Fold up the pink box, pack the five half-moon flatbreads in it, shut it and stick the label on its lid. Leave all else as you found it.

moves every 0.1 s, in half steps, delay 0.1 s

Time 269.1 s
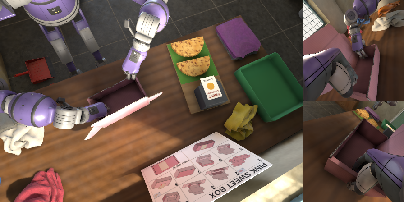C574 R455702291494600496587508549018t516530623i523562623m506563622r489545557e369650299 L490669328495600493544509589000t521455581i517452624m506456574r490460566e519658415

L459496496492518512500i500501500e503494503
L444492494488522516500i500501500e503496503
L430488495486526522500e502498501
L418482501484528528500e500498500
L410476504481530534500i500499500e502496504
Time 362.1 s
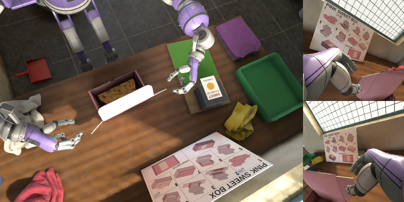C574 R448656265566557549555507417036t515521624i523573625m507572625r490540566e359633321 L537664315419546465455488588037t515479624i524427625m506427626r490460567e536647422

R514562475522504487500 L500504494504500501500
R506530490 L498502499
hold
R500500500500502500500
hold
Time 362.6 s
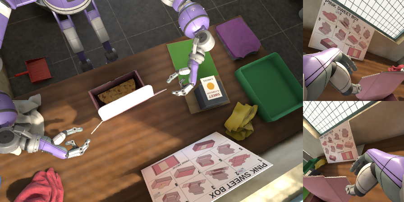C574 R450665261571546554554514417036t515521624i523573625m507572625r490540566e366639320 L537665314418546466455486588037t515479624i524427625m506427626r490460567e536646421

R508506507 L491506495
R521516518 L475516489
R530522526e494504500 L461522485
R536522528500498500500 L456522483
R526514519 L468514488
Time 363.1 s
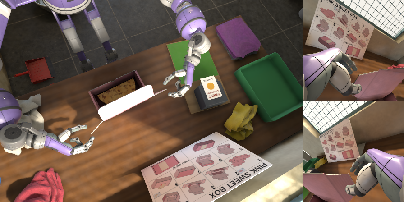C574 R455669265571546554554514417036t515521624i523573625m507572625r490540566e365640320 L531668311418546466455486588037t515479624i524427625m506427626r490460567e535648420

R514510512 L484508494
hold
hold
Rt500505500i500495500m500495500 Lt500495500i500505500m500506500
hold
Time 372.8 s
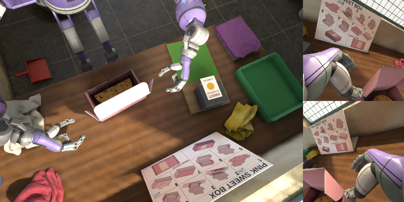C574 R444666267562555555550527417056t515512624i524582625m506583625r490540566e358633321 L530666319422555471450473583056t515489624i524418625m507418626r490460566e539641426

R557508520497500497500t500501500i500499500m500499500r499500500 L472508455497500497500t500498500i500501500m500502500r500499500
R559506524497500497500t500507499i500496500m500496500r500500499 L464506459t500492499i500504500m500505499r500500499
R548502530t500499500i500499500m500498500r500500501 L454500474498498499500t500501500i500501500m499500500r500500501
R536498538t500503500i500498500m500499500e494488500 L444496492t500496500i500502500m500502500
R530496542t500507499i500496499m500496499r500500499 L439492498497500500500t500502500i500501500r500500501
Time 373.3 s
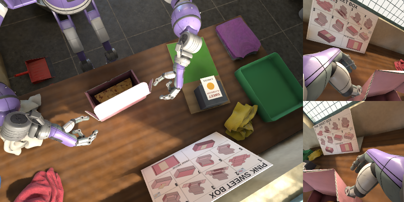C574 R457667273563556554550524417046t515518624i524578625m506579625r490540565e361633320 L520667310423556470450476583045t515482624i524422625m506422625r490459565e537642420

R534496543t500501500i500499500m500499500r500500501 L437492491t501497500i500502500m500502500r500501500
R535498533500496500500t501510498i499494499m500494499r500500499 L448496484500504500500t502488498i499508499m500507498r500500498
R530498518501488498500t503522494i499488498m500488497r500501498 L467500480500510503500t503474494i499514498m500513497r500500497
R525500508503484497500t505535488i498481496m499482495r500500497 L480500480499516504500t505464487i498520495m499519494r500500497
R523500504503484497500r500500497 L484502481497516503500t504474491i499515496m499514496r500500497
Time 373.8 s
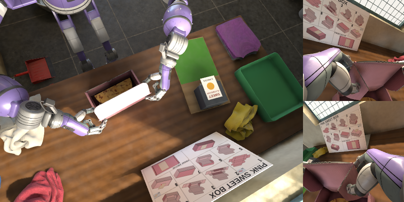C574 R465666282560555558555524420022t515532621i523570624m506570623r490541564e364633320 L508666307421555473454476586021t515467621i523431624m506431623r490460564e535643415

R522500505501492498500t502515494r500500497 L486500483t503482493i499514496m499513496r500500497e491498479
R516498503500506500500t500508497i499491498m500495499 L490498487500494500500t501489496i499511497r500500497
R515496505499514502500r500500497 L486496488501486498500t502485494i499514496m500511497r500500497
R516498506497516503500t503516494i499485496m500489498r500501497 L485500490503486497500t502483493i499514496m500512497r500499497
R517500504499510502500t504518493m500489497 L486500488500490497500t503482492i499514496m500512496r500499497
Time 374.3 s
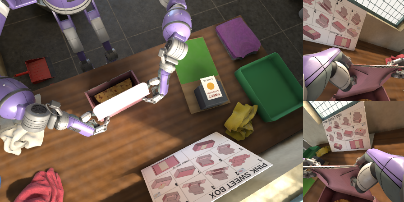C574 R469666281561555556553524419002t513543619i522560623m505561621r490541560e366632319 L506666303421555472453476585001t515456619i522440623m505440621r490460559e535641413

R516500503500504500500t505520491i499485495m500488496r500501498 L489500488t503480491i499514495m500513495
R517502504t506522490i499485494m500488495r500501498 L489502488t504478490i499515495m500513495r500499498
R517502504i499484494m500488495 L489502488m500514495
R518502507r500501499
hold
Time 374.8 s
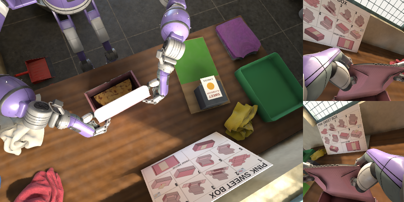C574 R470667279563556553549524416001t513543620i523559623m506559622r490542556e367632319 L507667302423556469449476583000t514457620i524442624m505442623r490458556e534641412

Rt506525487i498486494 L482500493t505476487i497514494m500512494r500499500
hold
hold
R507500511495498496500 L487500500496502499500
R494500510490500494500 L493500508491500495500
R487498515485500490500 L493500515485500490500
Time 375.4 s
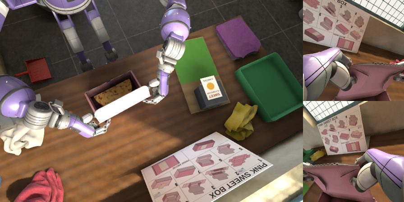C574 R469666280565557551549520415001t514543620i523559624m507559623r490543556e365632320 L507666302425557467449480583000t515457620i522441624m505442623r490457556e535641414

R486498520479500487500e457502510 L487500521478500486500
R485498524476500485500t504520490i498487495m499489495e453500512 L486500525476500485500
R485500524476500485500t504522489i497485495m499488495 L486500525476500485500
R483500523476498485500t502515494i498489497m499492497r500501499 L486502525475500486500
R482502524476498485500t502515493i498489496m498491496 L485504524475500486500
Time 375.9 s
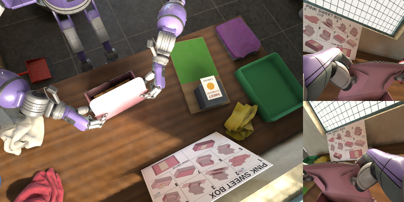C574 R466666285572557539551494414001t515544620i523560625m507559623r490543556e353634323 L504666308433558454447506585000t516456620i523441624m505442623r490457556e538643424

R484506525476500485500t503519491i498486494m498489495 L485506524476500485500t502480490i498513495m500511495
R485508524476500485500t503522488i498484493m499487493 L486508525476502485500t503477488i498515494m500513494
R486510522476500485500t503523487i498483493 L488508524476502485500
R486512522476500485500t503526487i498481493m499485493 L488510524475500486500t503475487i498518493m500515493
R488514524475500486500 L485512524475500486500
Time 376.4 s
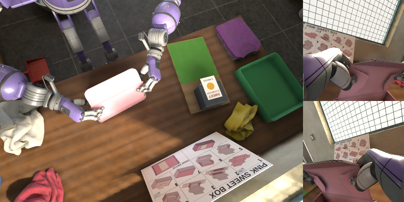C574 R462667291581554525548467418001t515544621i524560625m506559623r490544555e344637327 L500667314440554441451533580000t516456620i523440625m505442624r490457556e537653434

R487516521475500486500m499485493e479548521 L485514524475500484500
R487518521476500485500e479566527 L485516521475500484500
R487522521476500485500e484554525 L484518518475500486500
R489524519475500486500e489534519 L486520517475500486500
R489526519475500486500e495522512 L487522515476500485500
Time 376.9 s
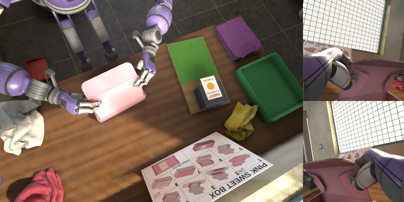C574 R458670296588546513541442429001t516544621i525560625m506558624r490544555e339649333 L497669319448547429457558569000t516456620i524440625m506442624r490457556e529669442

R490530518478500486500e498520509 L487524515476500485500
R491532516478498486500 L487526515476500485500
R494532513476498488500t500525486i495481491 L490528512476500485500
R495532512476500488500t500524487i495482492m499486493 L488528511476500485500t501477488
R495528509481498494500t500512495i498491497m500493497 L491524508485504487500t500488495i499509497m500507497
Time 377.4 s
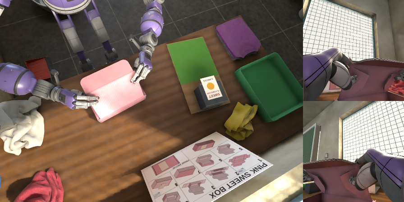C574 R456674301594535504531422445001t515544621i522560625m506559624r490544555e339654335 L494674324454536419467578554000t516456621i524441625m506442624r490457556e516684448

R496520502490494505500t501500500i502500500m500499500 L495518503499508489500t501500500i500499500m500501500
R494510498498490511500t502499500i502501500m501500500 L499510502509510492500t501500500m500499500
R493508496498490514500t501499500i502502500m500501500 L500508503511510493500t500501500i500498500m500498500
R491506495498490514500t500499500i501502500m500501500 L499508502511510493500t500501500i500498500m500498500
R490504494498490514500i501500500m500499499 L499508502512510492500t500500499i500500499m500501499
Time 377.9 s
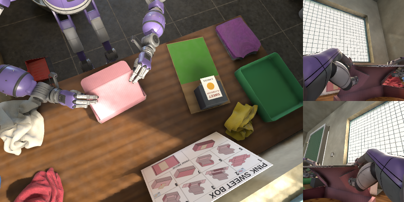C574 R454677302590543509542422453008t516540622i525564626m506563625r490544555e338650334 L494677325450543425477578559007t516459622i524437625m506438625r490457556e523677448

R480502486494488516500t500492500i499504499m500505499r500499502 L512504508513512488500t500508500i499495499m500495499r500501502
R466500476492484519500t499482501i499511499m500513499r500499505 L533500517514516483500t499518502i500488500m500488500r500501505
R454496468493486515500t499474501i499516499m499519500r500499505 L552494529510514485500t499526502i500483500m500482500r500501505
R449492470495492509500t499482501i498515499m500512501r500499505 L555490534505508491500t499519502i499485499m500485500r500501505
R448490471t500493501i498509499m500503501r500499505 L552490534503504497500t500508501i499490499m500495500r500501505
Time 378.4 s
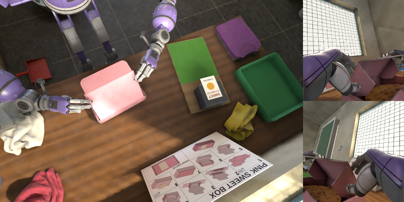C574 R444677296582555516556426462049t515517624i524581625m506580625r490542560e336640332 L503677331448555435493573568048t515483624i524419625m506421625r490458561e534658451

R448488469i498503499r500499504 L551490533i499499500m500502501r500501504
R461490475i500496500m500497500r500498504 L539492523i500505501m500504501r500501503
Ri501493501 L516498509i501507501
hold
R501500498 L500500500i500503500
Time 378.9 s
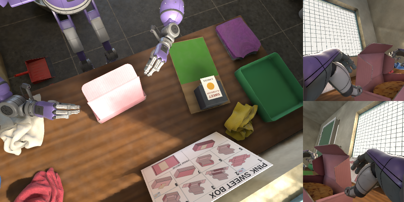C574 R436675291582555516557427463045t515517624i524578625m506577625r490540566e333637334 L510676336448556435493573568046t515483624i524422625m506423626r490460566e536654455

Li500501500
hold
hold
R497486500506508505500t500496500i500504500m500504500 L504492495516498500500t500504500i500497500m500497500
R494474500511516509500t500490500i500509500m500510500 L509484492531494500500t500509500i500491500m500491500
R493470499511516509500t500485500i500514500m500515500 L514480493533494499500t500512500i500488500m500488500e522428487
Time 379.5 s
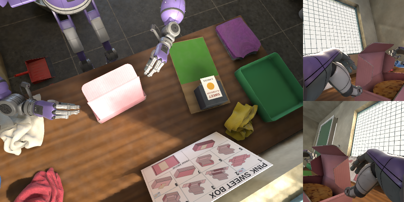C574 R435673291581557513557430456052t515513625i524581625m506581625r490540566e330635335 L511674335449562441492565576052t515486624i524420625m506420626r490460566e538646453

R494474498509514508500t500486500i500513500m500514500 L512482495530494499500e516436485
R497478497508514507500i500509500 L511484493527494499500
R496476499508516507500 L512484492525496498500
R496476499509516508500 L512484492527496497500e508428472
R497474500509514508500 L512484489529498494500e505430467
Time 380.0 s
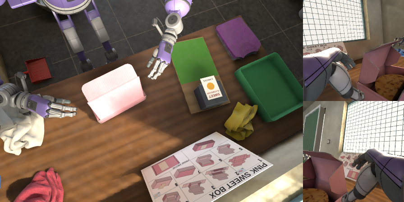C574 R434666290578562507554438443080t515499624i524594625m506594625r490540566e325631339 L514670334452576457489544589070t515496624i524411625m506411626r490460566e542628448

R499470502511516509500e493488508 L514480483533500489500e499420455
R503468503511518512500e492470506 L515480479533504483500e492420445
R506466502511518512500 L517482477528508479500
R509464502510516513500 L515484476524514478500
R513466503508516515500e512440495 L511490475518518476500e487466441
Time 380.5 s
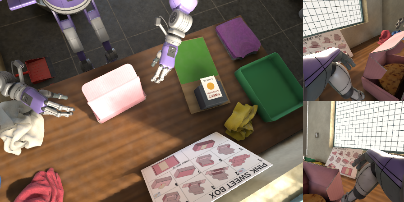C574 R435658291572569502550450429080t515499624i524594625m506594625r490540566e324621340 L519666330463591482500519598070t515496624i524411625m506411626r490460566e540612434

R519462503506516518500e518442492 L506492471512522474500e484470444
R525466505506514521500e526440488 L503494471508524472500
R532464506505512522500e534438485 L502496470507526474500
R538468508503508524500e545442481 L501500472505528475500
R542468510502506525500e551446480 L496504470502528476500
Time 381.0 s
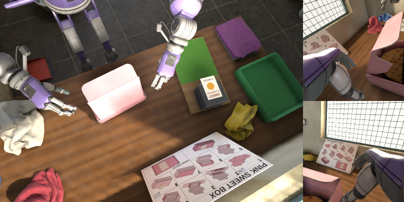C574 R441649292558582498549464421080t515499624i524594625m506594625r490540566e332605337 L521665323484599496526508596070t515496624i524411625m506411626r490460566e536607420

R546468511500508524500e557448480 L493508468501530477500
R551472512502508523500e565452479 L490512468501532480500
R559476514502506523500e576460476 L484516463500532484500
R567486518500506521500e579476473 L479522461499532489500
R572492520500504518500e586488471 L471528457499536492500
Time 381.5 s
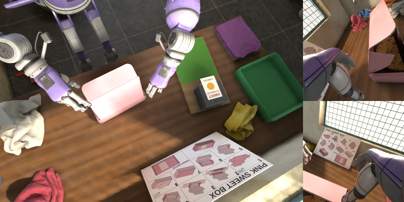C574 R456642295538592496550476417080t515499624i524594625m506594625r490540566e351594331 L518669313500600499554501584070t515496624i524411625m506411626r490460566e531610405

R572498520500504516500e582500472 L468534457497538495500
R571502522498502511500e582508475 L465536454495538496500
R570504523498502511500e579508481 L468536454495536496500
R570504523498502511500 L467536456498536496500
R555506518499502507500 L473530467497530497500
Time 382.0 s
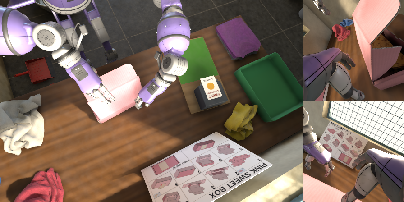C574 R475643301525597495551482416080t515499624i524594625m506594625r490540566e374594325 L509679301503600496580500560070t515496624i524411625m506411626r490460566e518622387

R531504510 L484518481
L497504495498504499500
hold
L500500500
hold
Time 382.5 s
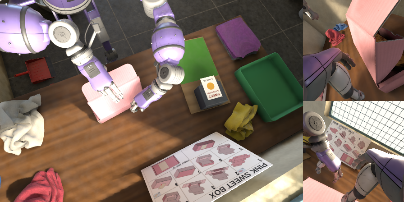C574 R478644303524597494551482415080t515499624i524594625m506594625r490540566e378594325 L507681299504600494584500554070t515496624i524411625m506411626r490460566e514625383

R500502500499500502500
R497518500 L490502494
R496538502 L476504488
R490546512 L467506483
R486540525e493508496 L467506483
R483536533e491506498 L471508485
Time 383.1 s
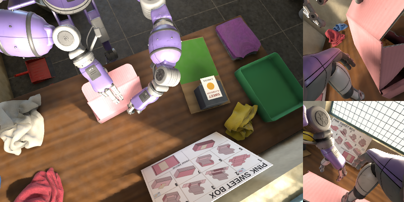C574 R477651304524597494551482416080t515499624i524594625m506594625r490540566e378597324 L502682296504600494584500554070t515496624i524411625m506411626r490460566e511625380

R483534535502500501500e490508497 L473510485
R481540531504500501500e493510496 L475518486
R482540527504500501500e494514495 L476524488
R485544524503500503500 L479528490
R486546522503500503500 L481528492
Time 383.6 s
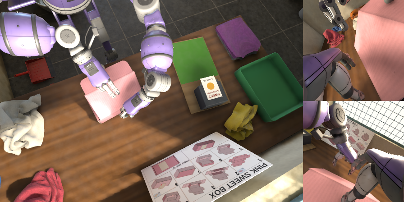C574 R472661313523597496551485415079t516500625i524594625m506594625r490540566e376600322 L495687292504600494584500554070t515496624i524411625m506411626r490460566e506628377

R493536515t499499500 L484534494
R496522507500500500500 L490540499
R497514503498500499500 L491542508
R499514502497500497500 L490538515
R499516502496500499500 L492524512
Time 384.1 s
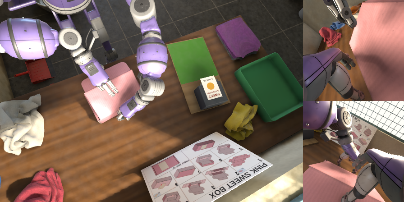C574 R470669316523597496551485415081t515499625i524594625m506594625r490540566e376604321 L491697292504600494584500554070t515496624i524411625m506411626r490460566e506633377

R498516499494500498500 L496508505
R501518496493500496500t499501499
R502518494491500495500t499502500e505512497
R504518493490500494500t499504500
R504518493490500494500t498506501
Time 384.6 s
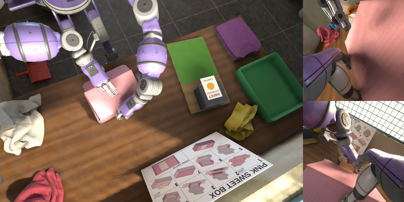C574 R471673315526596491550478416084t516495623i524594625m506594625r490540566e377608320 L490698294504600494584500554070t515496624i523411625m506411626r490460566e507634378

R506516490490500494500t498507501
R509512487488500492500t498508501
R505508488491500495500t498509501
Rt498511501
hold
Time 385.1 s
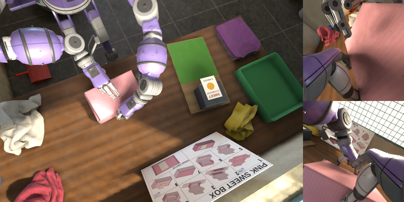C574 R472676314530594484549470418085t515494624i524594625m506594625r490540566e378611319 L490698293504600494584500554070t515496624i523410625m506411626r490460566e507634378

Rt498512501 Li502500500
Rt498512501
Rt498513501 Li502501500
Rt498513501 Li502501500
Rt498513501
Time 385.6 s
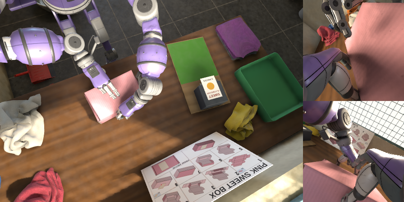C574 R472676314530594484549470418082t515497624i524594625m506594625r490540566e378611319 L490698293504600494584500554070t515496624i523411625m506411626r490460566e507634378

hold
Rt498513501
hold
Rt497513501 Li502500500
R503502490t497513501
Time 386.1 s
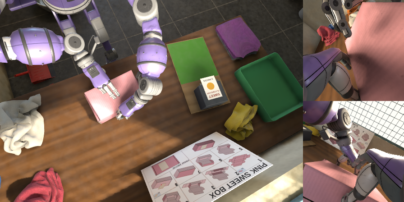C574 R472676314530594484549470418081t515498624i524594625m506594625r490540566e378611319 L490698293504600494584500555070t515496624i523411625m506411626r490460566e507634378

R505504488
R505504488t498513502
R503504487
hold
Rt498513501
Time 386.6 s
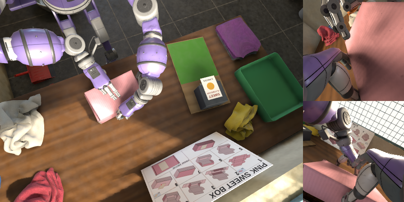C574 R472676313530594484550471418081t515499625i524594625m506594625r490540566e378612319 L490698293504600494584500555070t515496624i524411625m506411626r490460566e507634378

R502502491
Rt498514501
R502504491
R501510493502502501500
R501518496506502502500
R500520497509502505500t498514500
R500522497510502506500e510498501
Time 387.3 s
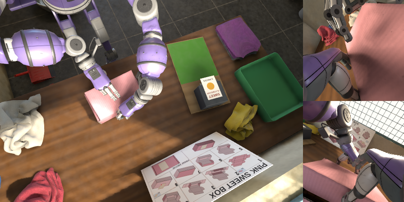C574 R472678313528595488550475417080t514500625i524594625m506594625r490540566e378612319 L490698293504600494584500555070t515496624i524411625m506411626r490460566e507634377

R501520496510500506500
R501520496510500506500t499511500 Li502501501
R500522497512500508500t499510500
R498518499512500508500
R499512502508500507500t499508501
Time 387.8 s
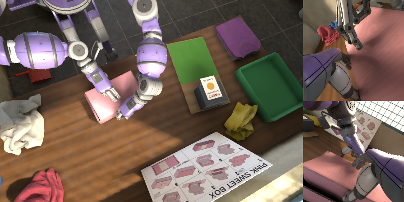C574 R471684315521598500551489415076t514503624i524594625m506594625r490540566e380612319 L490698293504600494584500555070t515496624i524410626m506411626r490460566e506633377

R499508504506500505500t499507501 Li502502500
R498512506509500505500t499506501
R496516505510500506500m500496501 Li502502499
R497520503510500506500t500506501
R497520503509500505500t501505501m500494502
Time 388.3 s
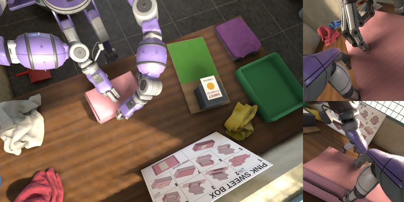C574 R470686316517598505551496414079t513502625i524594625m507599624r490540566e381612319 L490698293504600494584500555070t515496624i524412625m506411626r490460566e507633377

R497516503t501504500m500493502 Li501500500
Rt501500500i500499500m500496501
Rt501494499i499500500m500497500 Li500499500
Rt501493499
R498498499t501499499i500497500 L501498498t500497500i499503500m500503500
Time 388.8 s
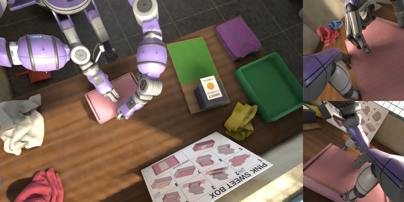C574 R470688317515599507551498414077t515503625i524594625m507597625r490540566e381612319 L490698293504600494584500554070t515496624i525412625m506411626r490460566e507633378

R494468492504496501500t500503500i500495500m499494500e485472505 L508488491500502500500t500496500m500502499
R487436481503490500500t500505500m499493500e465454510 L513476485t500488500i499507500m500506499r500500498
R476436469500480500500t500505500i500495500m500495500e448460511 L513466488500502500500t501475498i499513500m500511499r500500497
R467454459500472500500t500507500i500493500m500493500 L515462495t501472496i499515499m500514498
R462468452502468501500t500504500i500495500m500494500 L514464502t500502500i500502500m500502500r500500502
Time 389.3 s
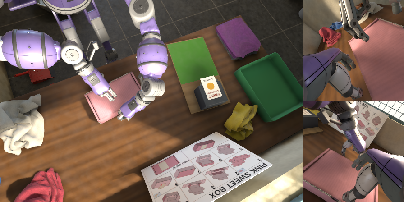C574 R466677312514599510560500420067t515506624i523588625m506589625r490540566e371605321 L493693291503600494585500553043t516478624i523422625m506420625r490460563e503632375

R461470451500468500500t500506500i500493500m500493500 L515462505t499509501i501499500m500502501
R462470449500468500500t500510500i500494500m500490500 L515460505t499511502i501498501m500500502
R464470450500468500500t500511500i500493500m500488500 L515462505t500499501i500503501m500502501
R464470450500468500500t500510500i500490500m500488500 L513462506i500505500m500505500
R465476454500472500500t500502500i500497500m500499500 L512464505t500495499i500502499m500503499
